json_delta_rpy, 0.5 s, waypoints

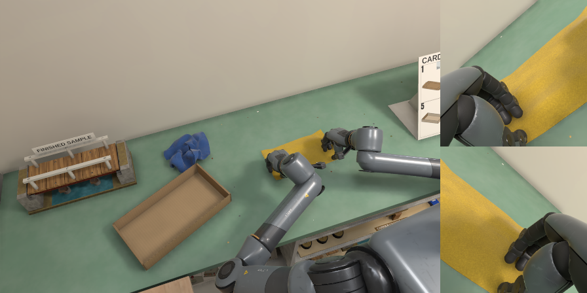R 544 -135 18, 7 0 -100, 100 0 7, 25, tips 16 25 123, 25 66 125, 6 67 124, -14 65 121. L 545 64 16, 7 -1 -100, -99 9 -7, 16, tips 17 -33 122, 25 -64 123, 6 -67 123, -14 -64 121. Camera -50 464 1027, 60 -19 -77, -38 -92 -7

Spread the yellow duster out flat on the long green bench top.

{"right": {"position": {"x": 0.6, "y": 0.2, "z": -4.5}, "rotation": {"roll": -0.4, "pitch": 3.6, "yaw": 0.0}, "grip": 0.04, "thumb": {"thumb_x": 1.4, "thumb_y": 15.6, "thumb_z": -3.4}, "index": {"index_x": -1.2, "index_y": -9.8, "index_z": -2.3}, "middle": {"middle_x": 0.0, "middle_y": -5.9, "middle_z": -1.0}, "ring": {"ring_x": 0.2, "ring_y": -6.2, "ring_z": -0.2}}, "left": {"position": {"x": 1.6, "y": 0.4, "z": -4.7}, "rotation": {"roll": 0.5, "pitch": 3.6, "yaw": 0.0}, "grip": 0.22, "thumb": {"thumb_x": -0.2, "thumb_y": 4.9, "thumb_z": 1.7}, "index": {"index_x": 0.5, "index_y": -1.7, "index_z": 1.8}, "middle": {"middle_x": 0.0, "middle_y": 1.1, "middle_z": 1.4}, "ring": {"ring_x": 0.1, "ring_y": -1.7, "ring_z": 0.0}}}
